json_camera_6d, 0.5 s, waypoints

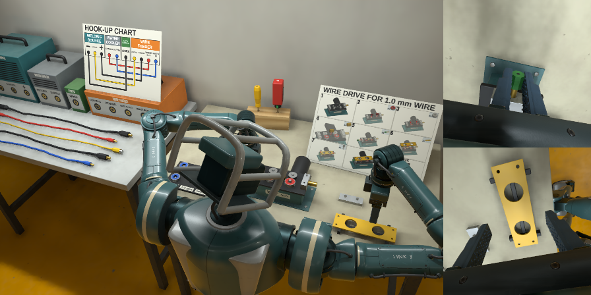R 468 187 1176, 9 77 63, -40 61 -69, 77. L 98 76 1411, 8 77 63, 40 -61 69, 15. Base. Camera 1045, -8 -77 -63
{"right": {"position": [0.468, 0.187, 1.176], "rotation": [0.912, 0.196, -0.362, -0.402, 0.607, -0.686], "gripper": 0.077}, "left": {"position": [0.098, 0.076, 1.411], "rotation": [-0.914, -0.192, 0.358, 0.397, -0.606, 0.689], "gripper": 0.015}, "base": [0.000, 0.000, 0.000]}

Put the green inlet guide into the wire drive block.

{"right": {"position": [0.468, 0.187, 1.176], "rotation": [0.912, 0.196, -0.361, -0.402, 0.607, -0.686], "gripper": 0.077}, "left": {"position": [0.113, 0.079, 1.404], "rotation": [-0.913, -0.193, 0.359, 0.399, -0.605, 0.689], "gripper": 0.008}, "base": [0.000, 0.000, 0.000]}
